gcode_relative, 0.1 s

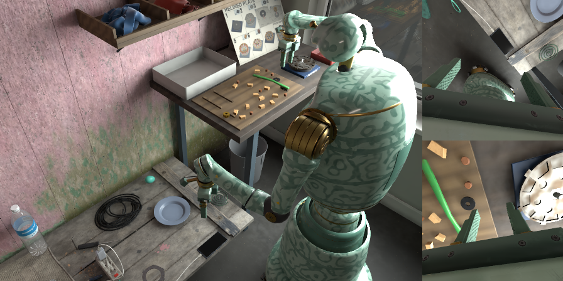R 506 -455 903, 0 0 -100, -15 -99 0, 49. L 422 292 630, 0 0 -100, 47 -88 0, 110. Base. Camera -139 991 1746, 46 -60 -66, -80 -61 0

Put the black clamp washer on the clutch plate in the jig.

T1 G91 G1 X4.0 Y16.8 Z-6.3
